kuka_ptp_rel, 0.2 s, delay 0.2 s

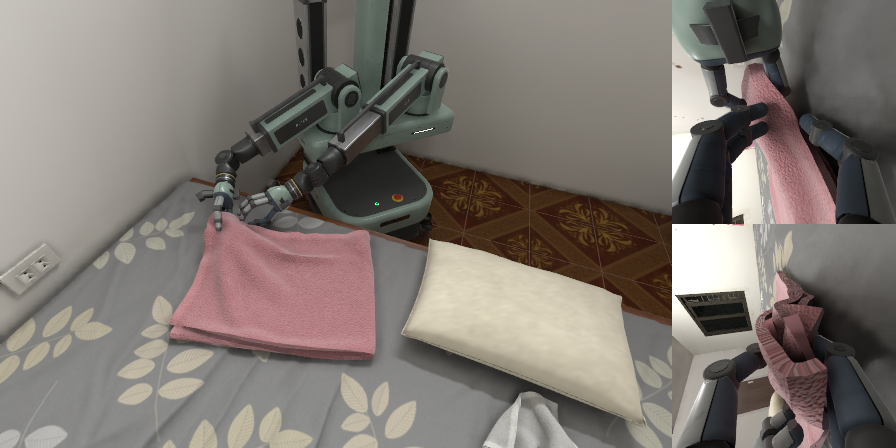R joints 80 72 19 84 -59 77, 349 -656 70, 92 -31 -24, -23 7 -97, 8, tips 0 -15 146, 12 8 147, -12 12 147. L joints -64 77 169 -112 21 106, 327 -575 56, 10 -94 -33, -3 33 -94, 34, tips 0 26 145, 12 -25 147, -12 -24 147. Torso joints 193. Camera 1068 -612 775, -63 28 -73, 39 92 1

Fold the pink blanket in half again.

R: GRIP(0.0)
L: PTP_REL {A1 -0.13, A2 0.05, A3 4.2, A4 -0.92, A5 -0.67, A6 1.13}
L: GRIP(31.6)
